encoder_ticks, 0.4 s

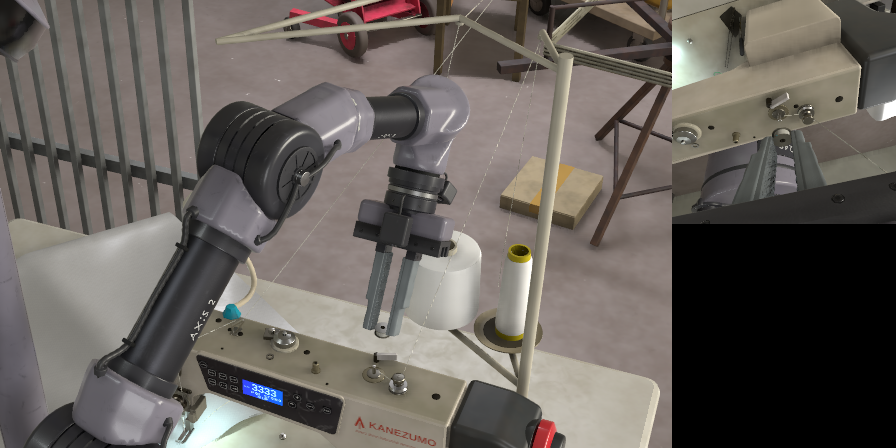R joints -29 42 71 -51 124 124, 417 175 295, -40 -38 -84, 68 -73 0, 19. Torso joints 126. Camera -38 -756 1182, 32 75 -58, 92 -39 0
1717,2521,2855,1466,3461,3456,19,126

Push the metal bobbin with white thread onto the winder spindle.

1739,2503,2935,1559,3351,3563,0,126
